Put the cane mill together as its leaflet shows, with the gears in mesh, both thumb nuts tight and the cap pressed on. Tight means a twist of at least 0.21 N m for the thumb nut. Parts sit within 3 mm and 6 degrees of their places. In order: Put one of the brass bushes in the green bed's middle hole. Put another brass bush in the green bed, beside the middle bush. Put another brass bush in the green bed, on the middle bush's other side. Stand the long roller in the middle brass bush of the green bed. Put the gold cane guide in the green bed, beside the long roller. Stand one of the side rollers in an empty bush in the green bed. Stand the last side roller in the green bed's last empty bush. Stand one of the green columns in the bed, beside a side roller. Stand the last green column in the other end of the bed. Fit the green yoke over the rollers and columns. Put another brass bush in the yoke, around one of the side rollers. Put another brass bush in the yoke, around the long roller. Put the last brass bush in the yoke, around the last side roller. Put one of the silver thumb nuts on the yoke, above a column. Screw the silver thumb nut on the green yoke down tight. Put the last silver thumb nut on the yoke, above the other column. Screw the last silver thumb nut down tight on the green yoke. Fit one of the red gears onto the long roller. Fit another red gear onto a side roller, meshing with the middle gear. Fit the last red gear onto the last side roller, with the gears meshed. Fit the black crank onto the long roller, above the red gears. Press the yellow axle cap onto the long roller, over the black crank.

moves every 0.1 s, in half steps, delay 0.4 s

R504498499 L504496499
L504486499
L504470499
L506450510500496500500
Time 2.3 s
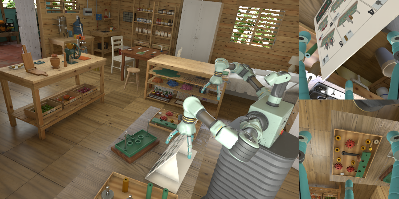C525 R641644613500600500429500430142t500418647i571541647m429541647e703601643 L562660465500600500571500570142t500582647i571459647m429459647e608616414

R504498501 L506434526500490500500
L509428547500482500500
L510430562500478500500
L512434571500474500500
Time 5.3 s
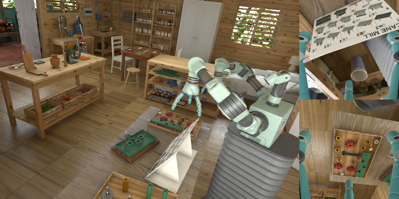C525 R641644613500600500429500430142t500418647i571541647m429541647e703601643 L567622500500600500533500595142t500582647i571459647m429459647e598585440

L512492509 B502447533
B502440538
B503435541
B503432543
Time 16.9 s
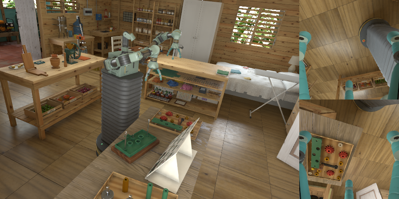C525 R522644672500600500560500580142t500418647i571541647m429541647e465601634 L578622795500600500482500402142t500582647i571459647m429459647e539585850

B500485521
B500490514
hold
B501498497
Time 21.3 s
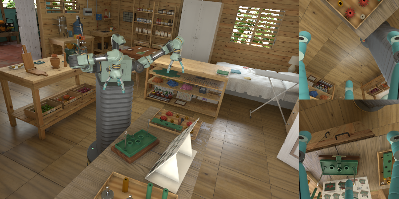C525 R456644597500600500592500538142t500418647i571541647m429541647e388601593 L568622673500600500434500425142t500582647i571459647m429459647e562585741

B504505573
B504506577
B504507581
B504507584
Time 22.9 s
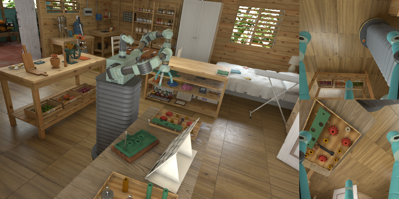C525 R547644658500600500527500596142t500418647i571541647m429541647e507601602 L555622793500600500518500402142t500582647i571459647m429459647e499585830

B504506576
B504505572
B504505567
B503505562
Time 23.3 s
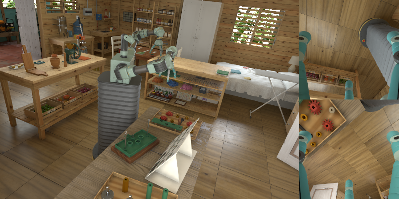C525 R558644687500600500503500600142t500418647i571541647m429541647e534601622 L534622820500600500541500409142t500582647i571459647m429459647e471585842

B503505558
B503504553
B503503547
B502503541
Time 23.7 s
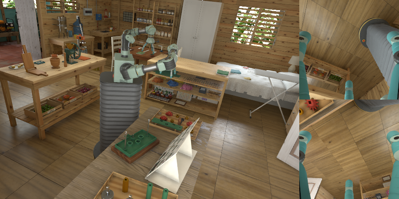C525 R563644712500600500482500598142t500418647i571541647m429541647e552601644 L511622837500600500559500420142t500582647i571459647m429459647e445585846

B502503536
B501502530
B501501523
B501501516
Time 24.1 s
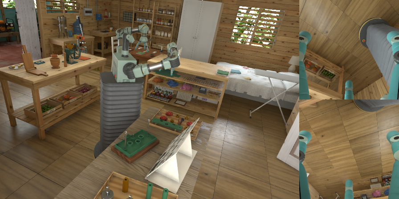C525 R563644732500600500467500595142t500418647i571541647m429541647e563601663 L492622847500600500571500430142t500582647i571459647m429459647e425585845

B501501509
hold
hold
hold
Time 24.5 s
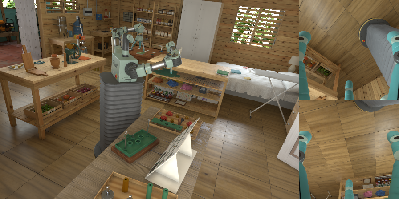C525 R561644743500600500459500591142t500418647i571541647m429541647e567601674 L481622852500600500577500436142t500582647i571459647m429459647e414585843

hold
hold
hold
R509506478500494500500t500501500i499499500m501499500
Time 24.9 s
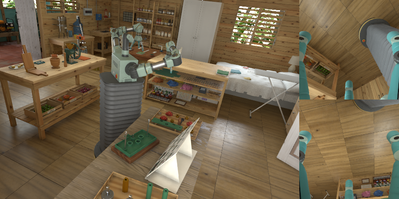C525 R561644745500600500458500591142t500418647i571541647m429541647e568601676 L479622852500600500578500438142t500582647i571459647m429459647e412585843

R523516454500486500500t500507502i492495503m508495503
R542532417500476500500t500503500i498499500m502499500
R556540392500468500500t500507499i494497499m506497499
R567550372500462500500t500506501i498499501m502499501
R573554365500458500500t500512503i484491504m516491504
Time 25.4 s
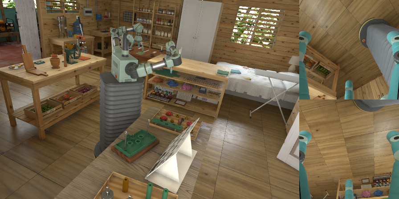C525 R561645744500600500457500590142t500418647i570541647m430541647e568601676 L479622852500600500578500438142t500582647i571459647m429459647e412585843

R573558363500456500500t500503499i496498499m504498499
R573560363500456500500t500506498i496498497m504498497
R574560361500456500500t500504498i499499497m501499497
R574558359500456500500t500507499i494496498m506496498
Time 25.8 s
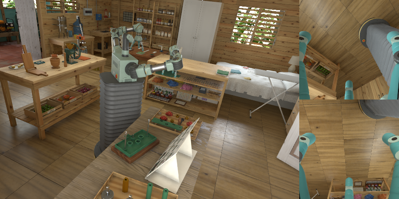C525 R571652727500600500441500581132t500427647i564537648m436537648e569606658 L479622852500600500578500438142t500582647i571459647m429459647e412585843

R576556360500456498500t500508500i491495500m509495500
R578556362500456498500t500508500i490494500m510494500
R577558364499456498500t500507500i489494500m511494500
R575558366498456500500t500506500i490494500m510494500
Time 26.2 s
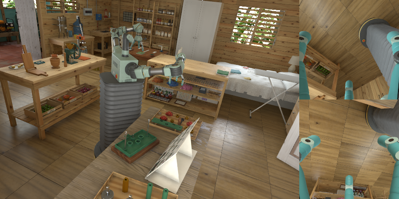C525 R584663703499600500422499562114t500435647i557533647m443533647e564613636 L479622852500600500578500438142t500582647i571459647m429459647e412585843

R577556366498456500500t500506500i490494500m510494500
R579554365500456498500t500507500
R582554363500456498500t500507500i491495500m509495500
R580556363499456498500t500511500i495498500m505498500
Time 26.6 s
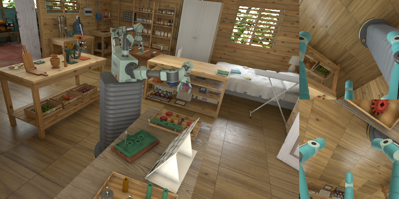C525 R598673678499600501408499539091t500445647i545526647m455526647e557619621 L479622852500600500578500438142t500582647i571459647m429459647e412585843

R575558372499458498500t500512500i495498500m505497500
R566558386499462498500t500507499i490494498m510494498
R547554421499472498500t500516495i476486491m523486491
R527548457499484498500t500505500i496497500m504498500
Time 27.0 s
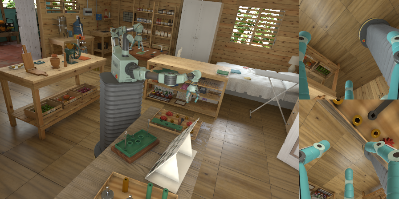C525 R615685651499600501400499509066t500454647i534519647m466519647e554625616 L479622852500600500578500438142t500582647i571459647m429459647e413585843

R510530486t500502501
R500512498500498498500i506503503m495503503
Rt500510497i488493495m512493495
Rt500502501i502501501m498501501
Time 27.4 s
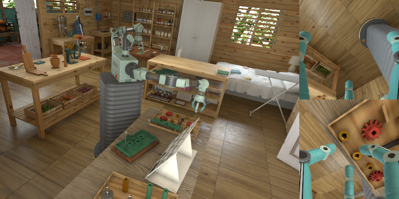C525 R625695632499600500401499489041t500466645i522513644m478513644e557629619 L479622852500600500578500438142t500582647i571459647m429459647e413585843

hold
Rt500496502
hold
R498496501
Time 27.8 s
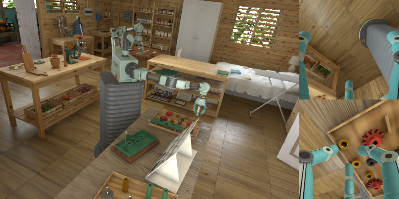C525 R627699630500600500401500486035t500471646i521512645m480512645e558631620 L479622852500600500578500438142t500582647i571459647m429459647e412585843

R495494503
hold
hold
hold
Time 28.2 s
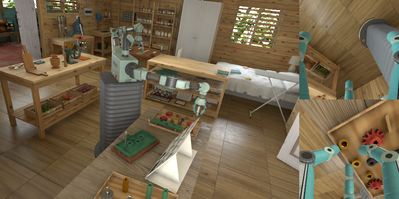C525 R627699630500600500401500486042t500471647i525514647m475514647e558631620 L479622852500600500578500438142t500582647i571459647m429459647e413585843

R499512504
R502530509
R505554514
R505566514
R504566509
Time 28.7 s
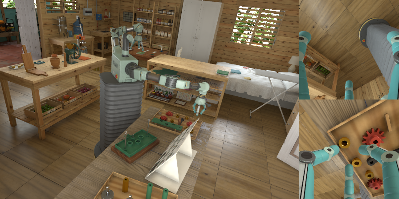C525 R627699631500600500401500486042t500470647i525514647m475515647e557631619 L479622852500600500578500438142t500582647i571459647m429459647e412585843

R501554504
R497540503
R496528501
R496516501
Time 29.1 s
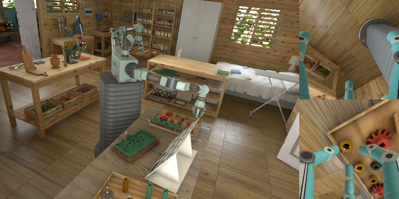C525 R628709633499600500401499486042t500470647i525514647m475515647e560636623 L479622852500600500578500438142t500582647i571459647m429459647e413585843

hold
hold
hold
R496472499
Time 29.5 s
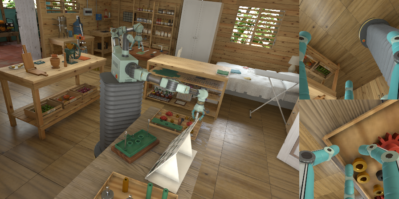C525 R628716633500600500401500486042t500470647i525514647m475515647e560639624 L479622852500600500578500438142t500582647i571459647m429459647e412585843

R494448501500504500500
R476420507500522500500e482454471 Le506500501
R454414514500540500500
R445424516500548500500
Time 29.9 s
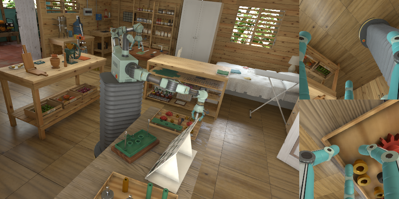C525 R628717634500600500401500486042t500470647i525514647m475514647e560640624 L479622852500600500578500438142t500582647i571459647m429459647e412585843

R451444515500542500500
R471468510500528500500
hold
hold
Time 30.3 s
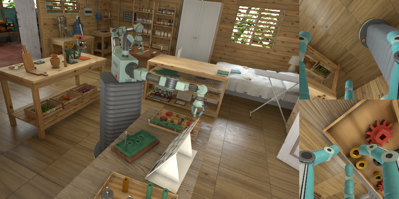C525 R622703635500600500400500505042t500470647i525514647m475514647e555632616 L479622852500600500578500438142t500582647i571459647m429459647e412585843

hold
hold
hold
hold
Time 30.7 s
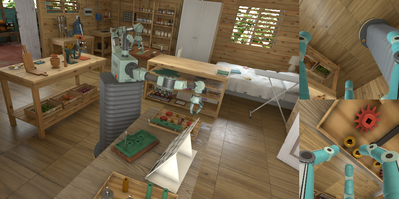C525 R619699636501600500402501518042t500470647i525514647m475514647e552631613 L479622852500600500578500438142t500582647i571459647m429459647e413585843

R496496499
R496496499
hold
hold
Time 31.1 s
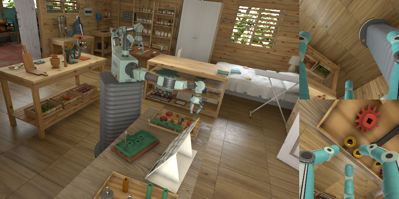C525 R619699637500600500402500518042t500470647i525514647m475514647e553631613 L479622852500600500578500438142t500582647i571459647m429459647e413585843

R496514499500504500500
R494532499500510500500
R492556498500514500500
R492568498500516500500t500499500i502501500m498501500
R494568499500512500500
R496556499t500499500m499501500
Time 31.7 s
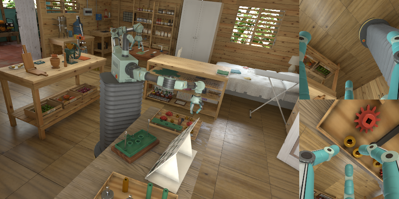C525 R619700636500600500402500518042t500470647i525514647m475514647e552631613 L479622852500600500578500438142t500582647i571459647m429459647e413585843

R498542500
R498530500
R496516499
hold
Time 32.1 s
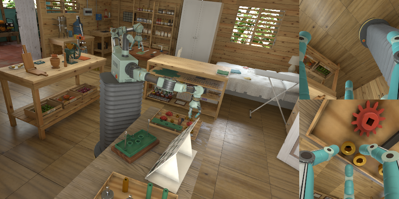C525 R618711636500600500404500527045t500470647i526515647m473515647e553635613 L479622852500600500578500438142t500582647i571459647m429459647e413585843

hold
R498498500
hold
Rt500505500i496498500m504498500
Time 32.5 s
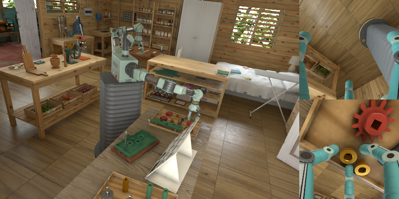C525 R618718636500600500404500527046t500469647i527515647m473516647e554638614 L479622852500600500578500438142t500582647i571459647m429459647e413585843

Rt500506500i495497500m505497500
Rt500506500i495497500m505497500
Rt500506500i495497500m505497500
Rt500506500i495497500m505497500
Rt500501500i495497500m501499500
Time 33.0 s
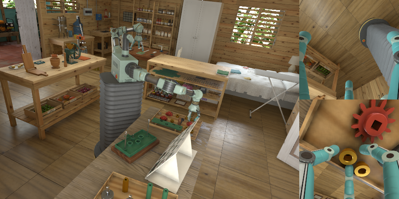C525 R618718636500600500404500527041t500472647i525514647m475515647e554638614 L479622852500600500578500438142t500582647i571459647m429459647e413585843

Rt500502499i498499499m502499499
Rt500508496i491495495m510494495
Rt500514494i486492492m516491492
Ri485492492m516491492
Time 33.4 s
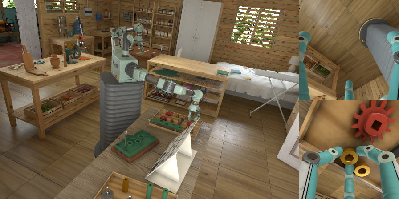C525 R618718636500600500404500527030t500478647i520511647m479512647e554638614 L479622852500600500578500438142t500582647i571459647m429459647e413585843

Ri486492493
Rm515490493
hold
hold
R498480500
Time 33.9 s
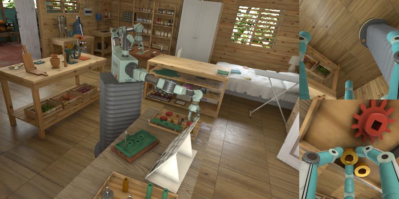C525 R618718636500600500404500527028t500479646i519511646m480512646e554638614 L479622852500600500578500438142t500582647i571459647m429459647e413585843

R498462500
R496440499
R493424496
R489408495t500514494i484491492m517489491
R487402493500498500500t500515493i482490491m519488490
R487416493t500517492i480489489m521487488
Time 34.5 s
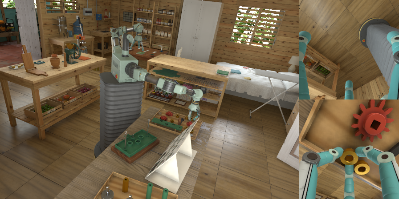C525 R618715636500600500404500527027t500479646i519511646m480512647e553636613 L479622852500600500578500438142t500582647i571459647m429459647e413585843

R491438496
R494464499
hold
hold
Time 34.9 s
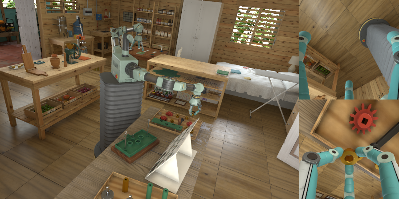C525 R617701635500600500404500527027t500479646i519511646m481511646e551632611 L479622852500600500578500438142t500582647i571459647m429459647e413585843

hold
hold
hold
B500499494
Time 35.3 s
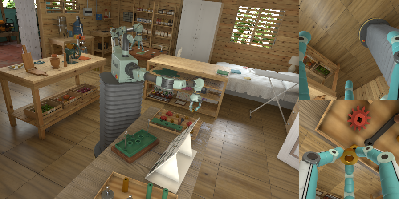C525 R616693635500600500404500527027t500479646i519511646m481511646e550629610 L479622852500600500578500438142t500582647i571459647m429459647e413585843

B499498484
B498497471
B498495459
B497493448
B496492439
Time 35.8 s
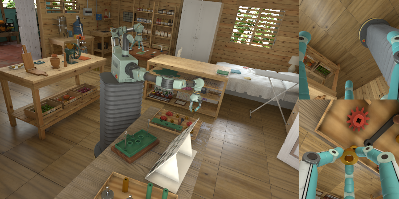C525 R614693632500600500404500528027t500479646i519511646m481511646e548629608 L482622851500600500577500436142t500582647i571459647m429459647e415585844

B496492431
B496491425
B495491421
B495490419
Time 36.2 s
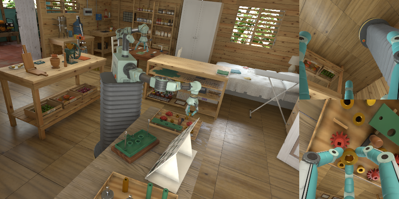C525 R603693611500600500408500539027t500479646i519511646m481511646e537629597 L497622844500600500569500428142t500582647i571459647m429459647e427585845

B495490418
B495490420
B495491424
B496492430
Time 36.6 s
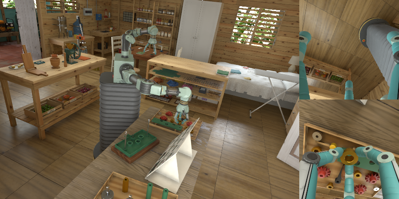C525 R576693576500600500419500558027t500479646i519511646m481511646e509629578 L523622827499600500552500414142t500582647i571459647m429459647e454585843

B496493437
B497493446
B497494456
B498496467
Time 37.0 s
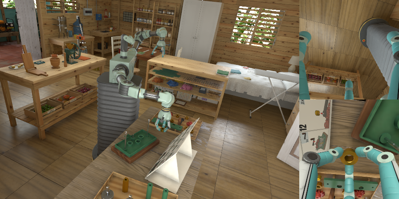C525 R541694547500600500434500575027t500479646i519511646m481511646e476630564 L545622803499600500531500405142t500582647i571459647m429459647e482585835

B499498480
B500499492
hold
hold
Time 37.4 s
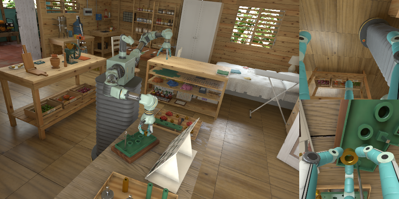C525 R514693533500600500446500584027t500479646i519511646m481511646e451630559 L557622786499600500517500401142t500582647i571459647m429459647e500585825

hold
hold
Ri481488489m520486488
hold
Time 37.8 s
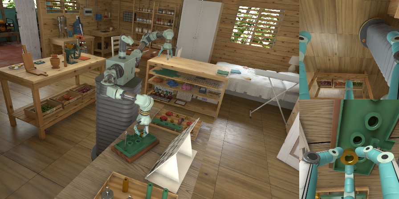C525 R510693531500600500448500585027t500479646i518511646m481511646e445629558 L559622783499600500515500401142t500582647i571459647m429459647e504585822

hold
hold
R478506507500498500500
R460518511500494500500
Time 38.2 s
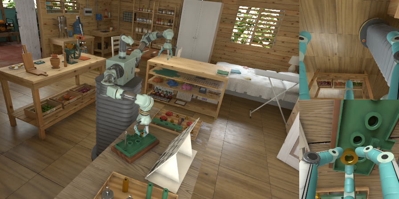C525 R510693531500600500448500585027t500479646i519511646m481511646e445630558 L558622783500600500515500401142t500582647i571459647m429459647e504585822

R454534512500494500500
R467540509
R483530504500498500500
hold
hold
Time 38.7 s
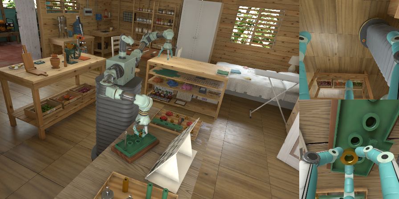C525 R507695532500600500447500585027t500479646i519510646m481511646e442630558 L559622783499600500515500401142t500582647i571459647m429459647e504585822

hold
hold
R501510502
R504524499
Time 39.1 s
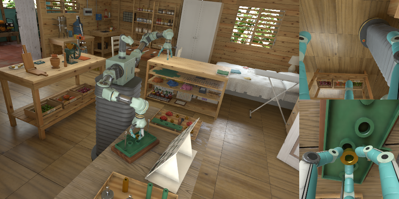C525 R503701533500600500445500583027t500479646i519510646m481511646e438633558 L558622783500600500515500401142t500582647i571459647m429459647e504585822

R504530499
R502522499
R500514500
R500510502
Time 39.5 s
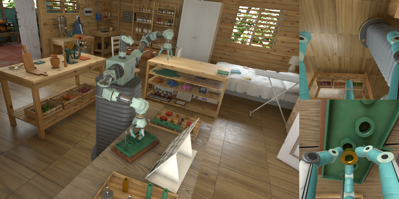C525 R503701533500600500445500583027t500479646i519510646m481511646e438633558 L558622783500600500515500401142t500582647i571459647m429459647e504585822

hold
hold
hold
hold
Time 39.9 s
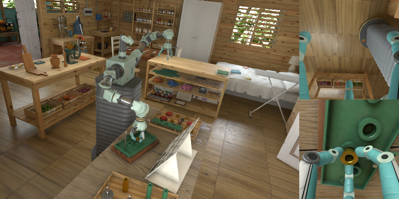C525 R504706532500600500445500583027t500479646i519510646m481511646e440634558 L559622783500600500515500401142t500582647i571459647m429459647e504585822

R498496501
hold
R498502501
R500506502t500513495i485491493m515489493
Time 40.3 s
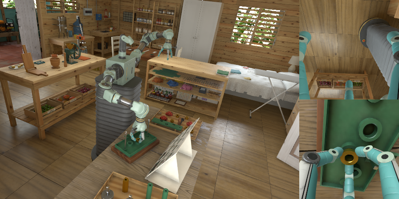C525 R504707532500600500445500583027t500479646i519510646m481511646e440634558 L558622783500600500515500401142t500582647i571459647m429459647e504585822

R500506502t500504498i495497498m505496498
Rt500499500i501500500m499500500
Rt500498500i502501500m498501500
Rt500497500i502502500m497501500
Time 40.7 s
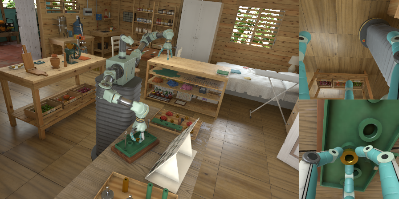C525 R504708532500600500445500583027t500479646i519510646m481511646e440635558 L558622783500600500515500401142t500582647i571459647m429459647e504585822

Rt500496500i503502500m497502500
Rt500495500i504503500m497502500
Ri504503500
Rm498501500
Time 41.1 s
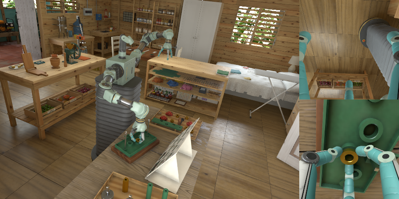C525 R504708533500600500445500583031t500477647i521511646m479512647e440635558 L558622783500600500515500401142t500582647i571459647m429459647e504585822

Ri501501500
R498494501
R498478501
R500458502
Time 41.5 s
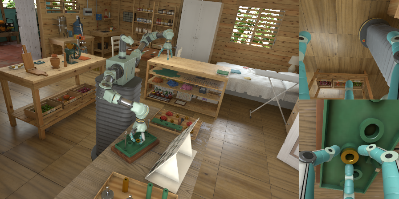C525 R505709532500600500445500583040t500472647i525514646m476514647e440635558 L558622783500600500515500401142t500582647i571459647m429459647e504585822

R506428510500498500500
R513404522500496500500
R525376535500492500500
R532362547500488500500
